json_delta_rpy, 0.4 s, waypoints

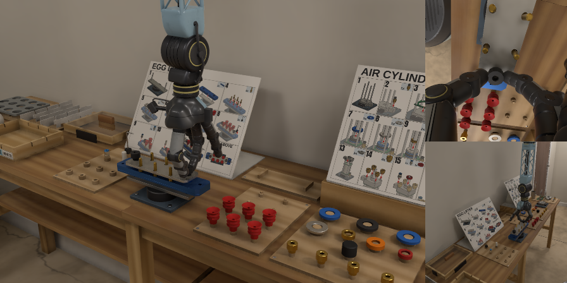R 603 -90 898, 0 0 -100, 100 10 0, 20, tips 0 -23 175, 30 105 171, 0 19 178, -30 105 172. Base. Camera -279 -722 1381, 79 50 -36, 53 -85 -1

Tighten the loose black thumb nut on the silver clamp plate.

{"arm": {"position": {"x": -0.1, "y": 0.1, "z": 0.8}, "rotation": {"roll": 0.0, "pitch": 0.0, "yaw": -22.9}, "grip": 0.03, "thumb": {"thumb_x": 0.0, "thumb_y": 9.9, "thumb_z": -3.4}, "index": {"index_x": 0.0, "index_y": -5.8, "index_z": 3.6}, "middle": {"middle_x": 0.0, "middle_y": -16.6, "middle_z": -6.5}, "ring": {"ring_x": 0.0, "ring_y": -5.9, "ring_z": 3.6}}, "base": {"forward": -0.1, "left": 0.0, "turn_left": 0.0}}
